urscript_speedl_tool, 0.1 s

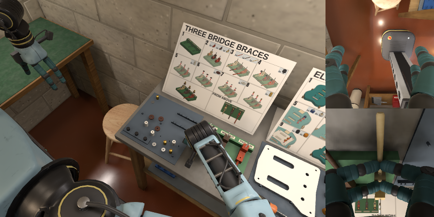R 156 677 331, 20 92 34, -86 0 52, 0, tips 19 -6 109, 19 7 109, -19 6 108, -19 -6 108. L -392 506 500, 0 100 0, 86 0 -52, 112, tips 19 66 131, 19 -66 131, -19 -66 131, -19 66 131. Base. Camera 1553, 2 81 59, 100 -2 0

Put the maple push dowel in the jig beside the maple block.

speedl(in_tool([-0.014, -0.003, 0.002, 0.00, 0.00, 0.00]), a=5) # right
rq_move(255) # right
set_thumb([0.000, 0.000, 0.000]) # right
set_index([0.000, 0.000, 0.000]) # right
set_middle([0.000, 0.000, 0.000]) # right
set_ring([0.000, 0.000, 0.000]) # right
speedl(in_tool([0.000, 0.000, 0.000, 0.00, 0.00, 0.00]), a=5) # left
rq_move(0) # left
set_thumb([0.000, 0.000, 0.000]) # left
set_index([0.000, 0.000, 0.000]) # left
set_middle([0.000, 0.000, 0.000]) # left
set_ring([0.000, 0.000, 0.000]) # left
set_base([0.000, 0.000, 0.00])
